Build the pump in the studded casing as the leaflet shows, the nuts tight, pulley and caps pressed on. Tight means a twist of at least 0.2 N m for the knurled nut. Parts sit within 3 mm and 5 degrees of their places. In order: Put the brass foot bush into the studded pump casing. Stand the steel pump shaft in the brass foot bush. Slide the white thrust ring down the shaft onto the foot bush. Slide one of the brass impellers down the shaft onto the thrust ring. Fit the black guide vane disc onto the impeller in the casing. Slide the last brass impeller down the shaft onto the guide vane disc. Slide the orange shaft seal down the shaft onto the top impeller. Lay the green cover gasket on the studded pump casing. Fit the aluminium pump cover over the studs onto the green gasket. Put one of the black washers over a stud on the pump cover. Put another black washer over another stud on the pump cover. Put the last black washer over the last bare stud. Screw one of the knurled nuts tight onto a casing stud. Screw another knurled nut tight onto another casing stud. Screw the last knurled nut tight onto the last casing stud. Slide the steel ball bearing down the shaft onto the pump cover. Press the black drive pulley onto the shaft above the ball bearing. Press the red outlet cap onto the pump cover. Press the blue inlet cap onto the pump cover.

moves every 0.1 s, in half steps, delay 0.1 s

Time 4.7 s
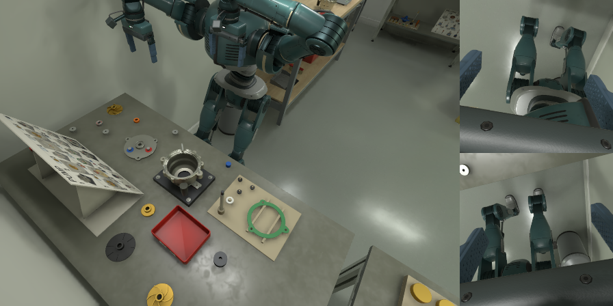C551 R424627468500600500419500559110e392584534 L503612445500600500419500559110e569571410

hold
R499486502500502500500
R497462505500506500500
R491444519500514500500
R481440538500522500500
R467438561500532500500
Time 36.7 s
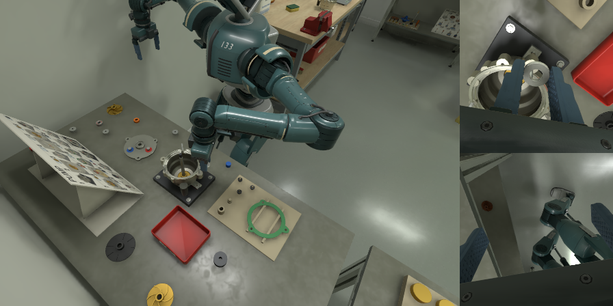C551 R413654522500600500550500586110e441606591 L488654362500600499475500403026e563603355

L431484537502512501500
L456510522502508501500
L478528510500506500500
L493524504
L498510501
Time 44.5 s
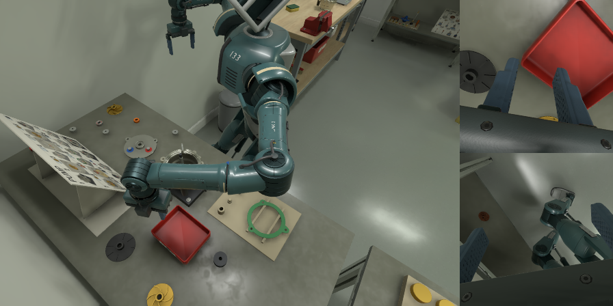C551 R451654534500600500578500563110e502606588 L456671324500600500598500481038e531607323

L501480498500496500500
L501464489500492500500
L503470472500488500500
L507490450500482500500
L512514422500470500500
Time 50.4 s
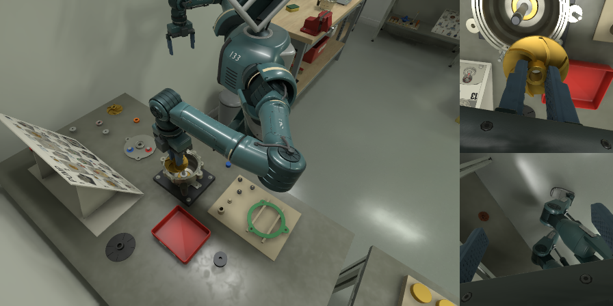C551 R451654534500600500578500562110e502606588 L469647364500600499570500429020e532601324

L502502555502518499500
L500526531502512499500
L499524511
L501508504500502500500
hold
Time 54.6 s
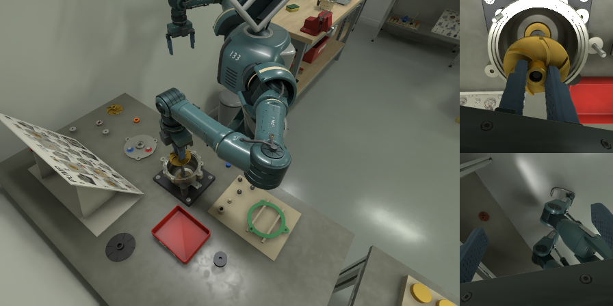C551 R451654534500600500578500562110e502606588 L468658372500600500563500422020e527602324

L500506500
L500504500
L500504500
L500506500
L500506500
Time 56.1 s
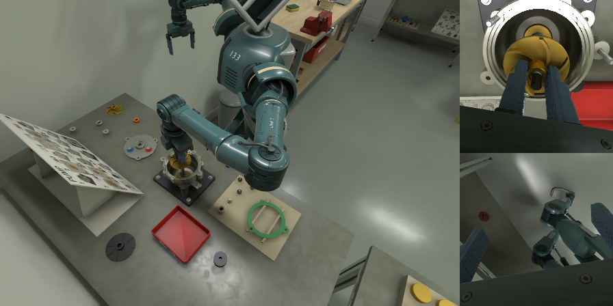C551 R451654534500600500578500562110e502606588 L468663371500600500563500422020e527604324

L500506500
L500506500
L501504502
L501504502
L500504500
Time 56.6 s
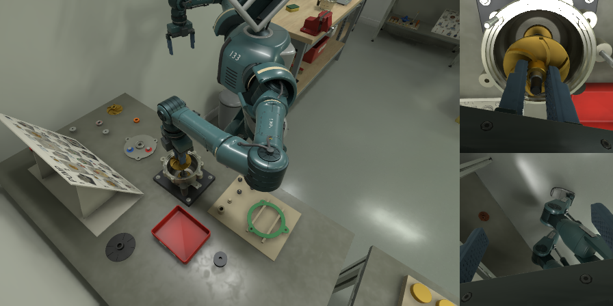C551 R451654534500600500578500562110e502606588 L468664372500600500563500422020e527604324

L500506500
L500506500
L500504500
L500504500
L500506500
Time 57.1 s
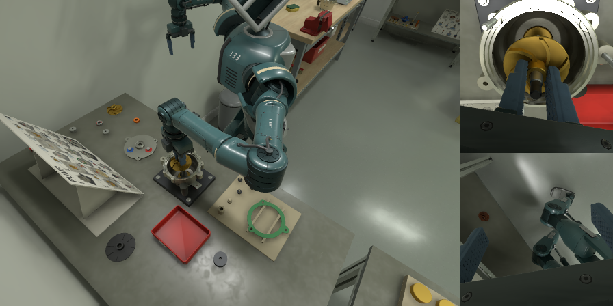C551 R451654534500600500578500562110e502606588 L468666372500600500563500422020e527605324

L500506500
L500504500
L500504500
L500504500
L500506500
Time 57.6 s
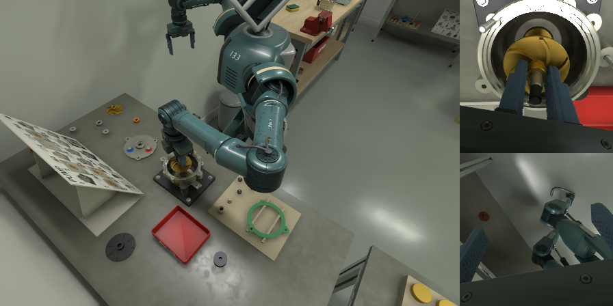C551 R451654534500600500578500562110e502606588 L468667372500600500563500422020e527605324

L500506500
L500504500
L500504500
L500506500
L500506500
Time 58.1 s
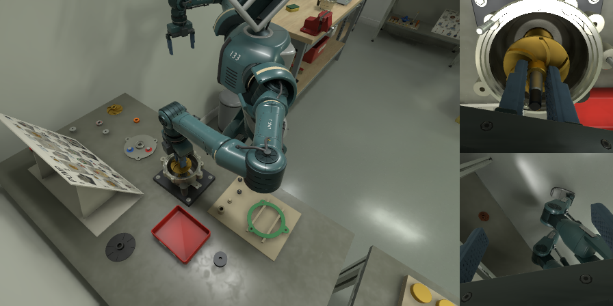C551 R451654534500600500578500562110e502606588 L468669371500600500563500422020e526606324

L500504500
L500504500
L500504500
L500506500
L500506500
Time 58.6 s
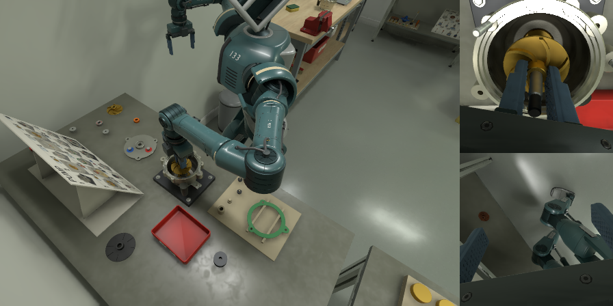C551 R451654534500600500578500562110e502606588 L468670371500600500563500422020e526606324

L500504500
L500504500
L500504500
L500506500
L500506500
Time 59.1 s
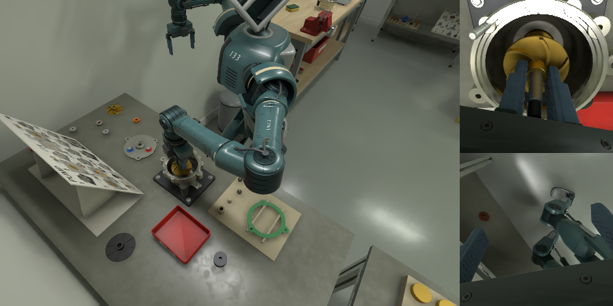C551 R451654534500600500578500562110e502606588 L468672371500600500563500422020e526607324

L500504500
L501504502
hold
hold
hold
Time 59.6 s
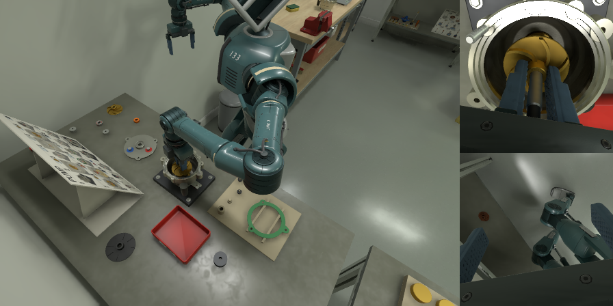C551 R451654534500600500578500562110e502606588 L468673372500600500563500422020e526607324

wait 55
L500498500
L500494500
L500490500
L500488500
L500488500
L500488500
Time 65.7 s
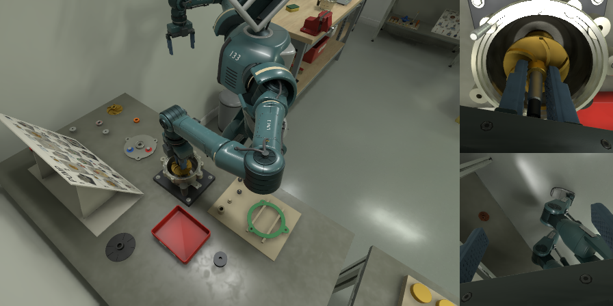C551 R451654534500600500578500562110e502606588 L468671372500600500563500422020e526606324

L500488500
L500488500
L500488500
L500488500
L500488500
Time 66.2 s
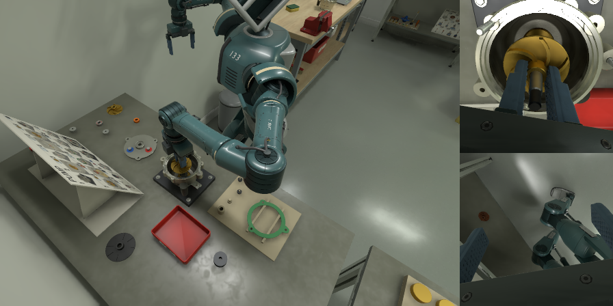C551 R451654534500600500578500562110e502606588 L468668372500600500563500422020e526606324

L500488500
L498488501
L498488501
L500486500
L500486500
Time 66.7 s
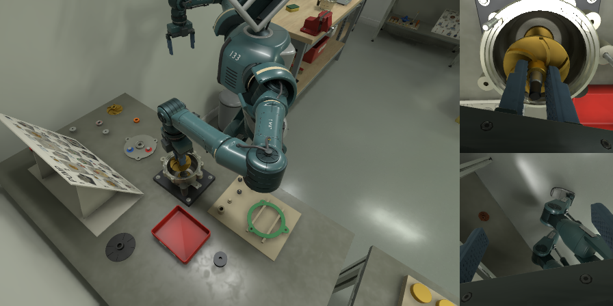C551 R451654534500600500578500562110e502606588 L468665372500600500563500422020e527605324

L500488500
L500488500
L500488500
L500488500
L500488500
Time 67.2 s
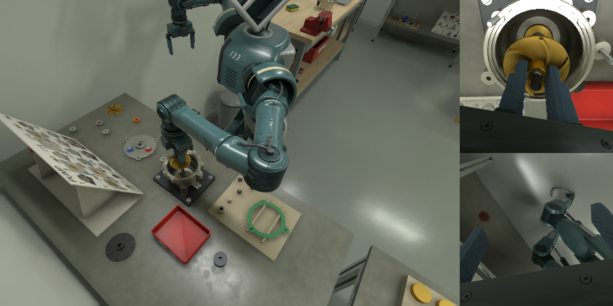C551 R451654534500600500578500562110e502606588 L468662372500600500563500422020e527604324

L500488500
L500488500
L498488501
L498488501
L500488500
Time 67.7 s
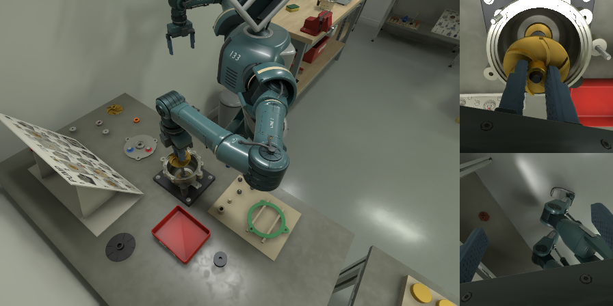C551 R451654534500600500578500562110e502606588 L468659372500600500563500422020e527604324

L500488500
L500486500
L500488500
L500488500
L500488500
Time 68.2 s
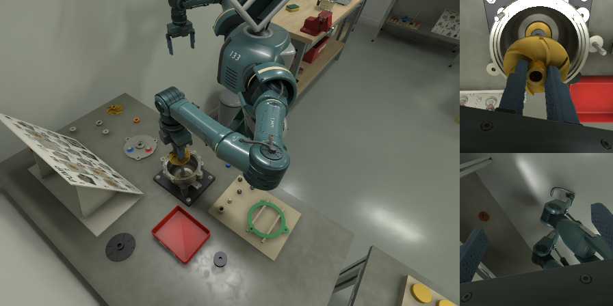C551 R451654534500600500578500562110e502606588 L468656372500600500563500422020e527603324

hold
hold
hold
L500526500
L500554500
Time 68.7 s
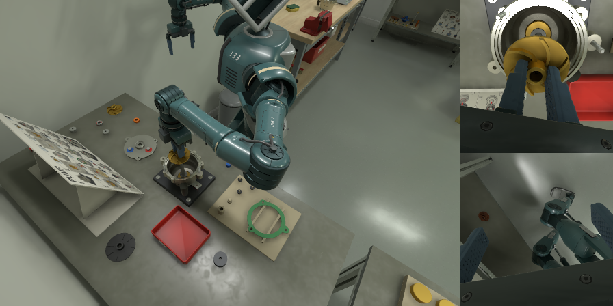C551 R451654534500600500578500562110e502606588 L468656372500600500563500422020e527603324

L502572499e498516499
L502572499e498514499
L502566501
L502556501500500500512
L500532500
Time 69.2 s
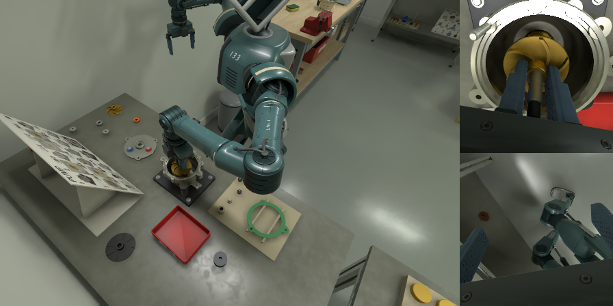C551 R451654534500600500578500562110e502606588 L468674372500600500563500422021e526607324

hold
L500500500
hold
hold
L500470500
L500436500
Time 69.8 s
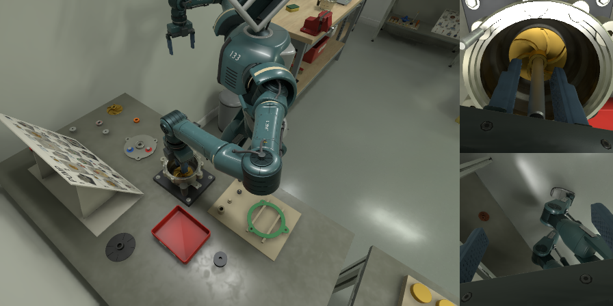C551 R451654534500600500578500562110e502606588 L468676372500600500563500422032e526608324

L500400500
L500380500500500500504
L500372500e503458505
L499376498e498454509
L494398491500494500500
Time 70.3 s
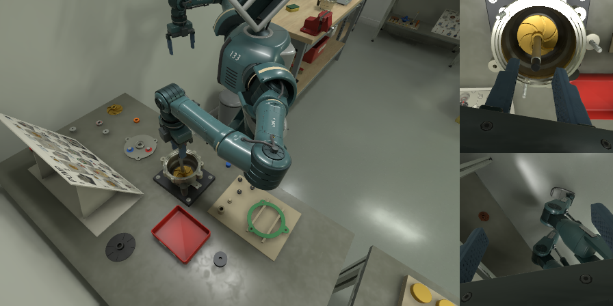C551 R451654534500600500578500562110e502606588 L468647371499600500563500422036e527599325

L486424477499486498500
L466454449501478498500
L448474423502470499500
L434486402500462500500
L430488392498456501500
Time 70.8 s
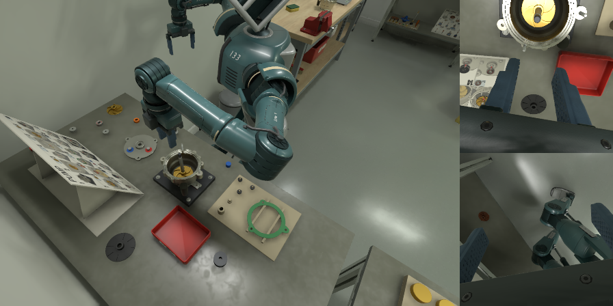C551 R451654534500600500578500562110e502606588 L462632362500600501574501433036e526596326

L425488390498448501500
L427488389498446501500e457480516
L427488389500442500500
L427490389498442501500
L431506396498444501500
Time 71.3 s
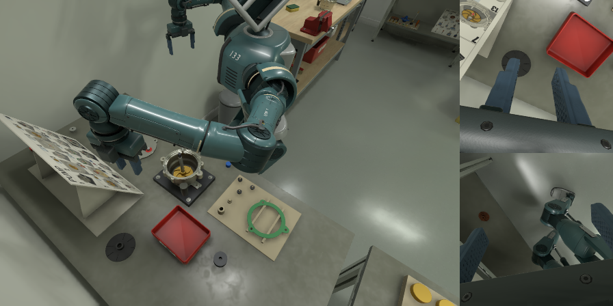C551 R451654534500600500578500562110e502606588 L441628330500600501598500478036e513592330

L438526409498448501500
L455552433498454501500
L471576460498460501500
L481604474498458501500
L486622479498454501500
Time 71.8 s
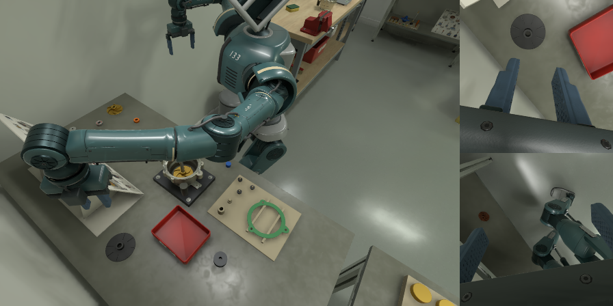C551 R451654534500600500578500562110e502606588 L430638313500600501599500517036e501595335

L489632480498456499500
L490632484498462501500
L492632492498472501500
L497628497500484500500
L500606500500494500500
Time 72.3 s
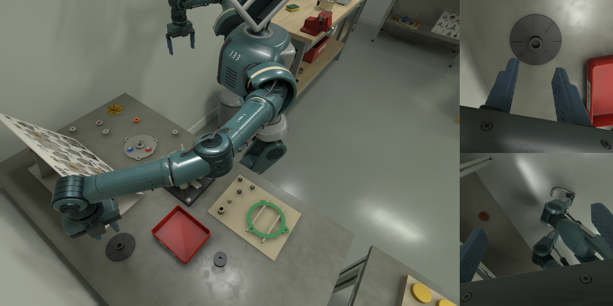C551 R451654534500600500578500562110e502606588 L427675309500600500586500551036e497612334

L500578500
L500540500
hold
hold
L500500500
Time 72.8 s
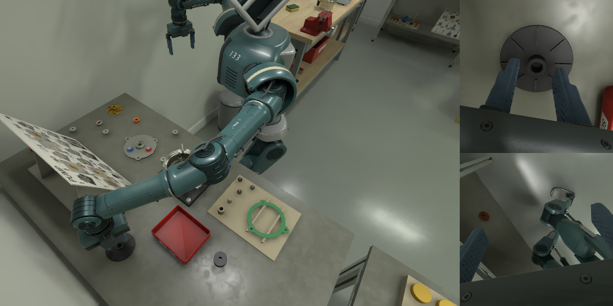C551 R451654534500600500578500562110e502606588 L427689309500600500585500552036e496617335

hold
L500504500
L501506498
L501510498
L501510498
L500510500
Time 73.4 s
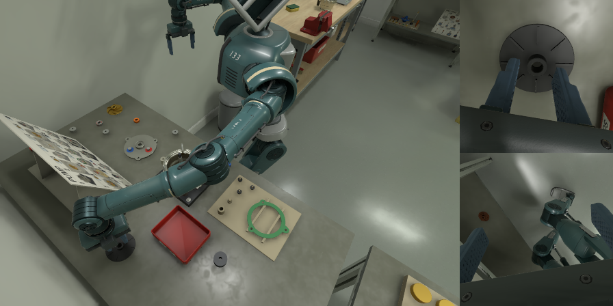C551 R451654534500600500578500562110e502606588 L428690308500600500586500552036e496618335

L500510500
L500512500
L500512500
L500512500
L500512500
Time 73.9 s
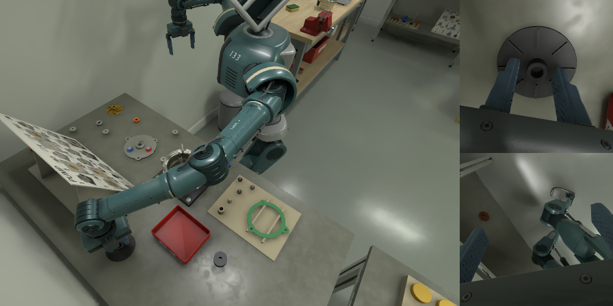C551 R451654534500600500578500562110e502606588 L428693308500600500586500552036e496619335

L500508500
hold
L500502500500498500464
hold
L500500500500500500500
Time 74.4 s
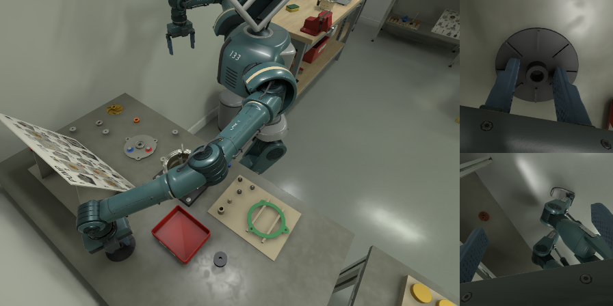C551 R451654534500600500578500562110e502606588 L428694308500600500585500553030e495620336

hold
hold
hold
L500470500e507478496
L500436500e510460491
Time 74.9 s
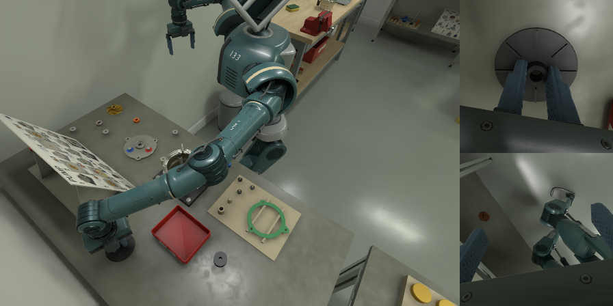C551 R451654534500600500578500562110e502606588 L428694308500600500585500552021e495620336

L502398501500504500500
L503376503500512500500
L506366509500520500500
L510366514502526499500
L513366517502530499500
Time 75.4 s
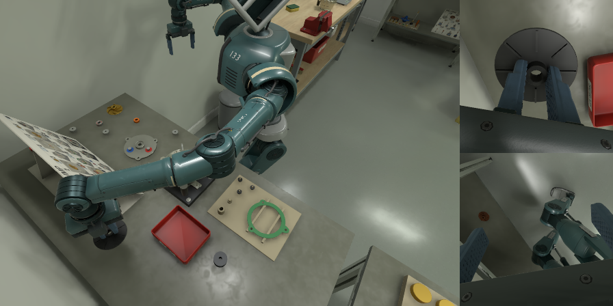C551 R451654534500600500578500562110e502606588 L428665309499600500590501543021e500607333

L513370519500534500500
L518376530500536500500
L529390546499538498500
L545420569499538498500
L559450588500540500500e564484477
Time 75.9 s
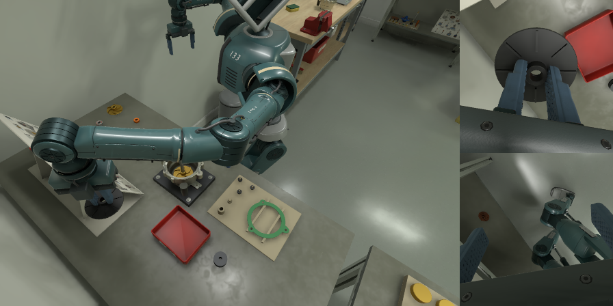C551 R451654534500600500578500562110e502606588 L434633318500600500599500513021e505595333

L571484601502540499500e572496475
L575502610502540499500
L576510614501540498500
L577510616501538498500
L574512613501534498500
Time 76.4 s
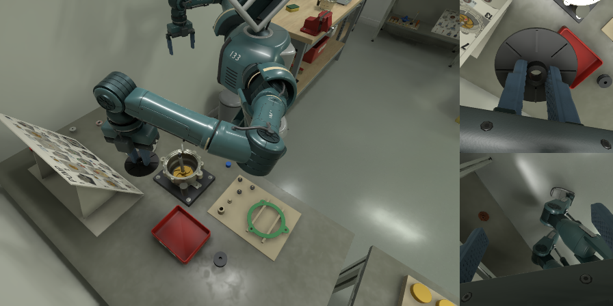C551 R451654534500600500578500562110e502606588 L454630348499600499596500474021e524595326

L573514611502532499500
L563516597502526499500
L552526579501518498500
L529552548503512497500
L513578524504508499500
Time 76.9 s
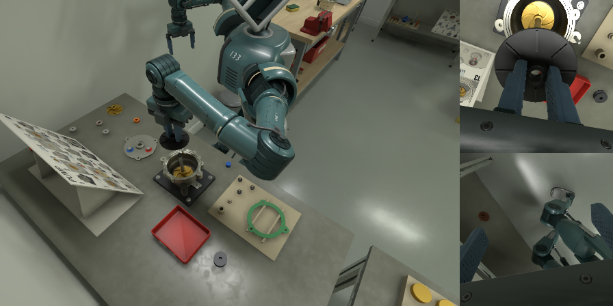C551 R451654534500600500578500562110e502606588 L468636371500600499589500454021e527597325

L505586509502504499500e507522494
L503572503
L501542502
hold
hold
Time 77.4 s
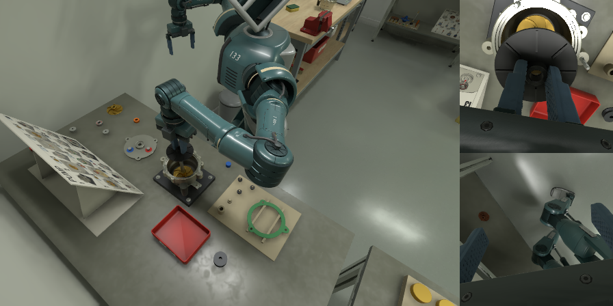C551 R451654534500600500578500562110e502606588 L469651372500600500588500452021e528601324

hold
L500502500
L496504501
L496508501
L494508500
L496508499
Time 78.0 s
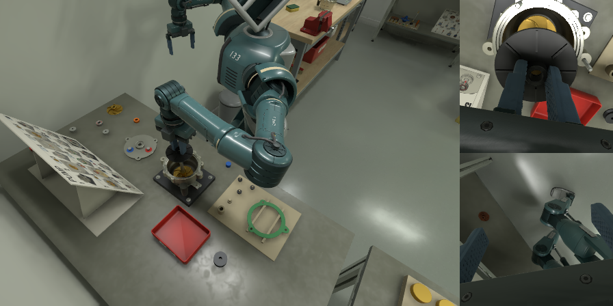C551 R451654534500600500578500562110e502606588 L468652372500600500588500452021e527601324

L498508501
L500510500
L500512500
L500512500
L502510499
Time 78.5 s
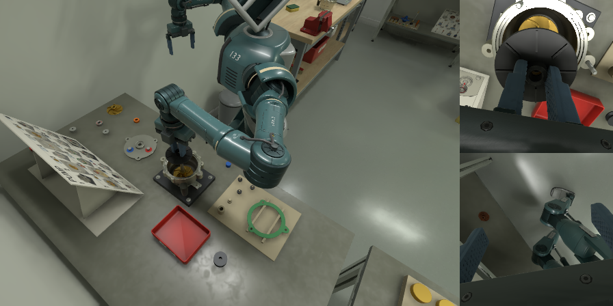C551 R451654534500600500578500562110e502606588 L468655372500600500588500452021e527602324

L502506499
L502504499
hold
hold
hold
L500524500
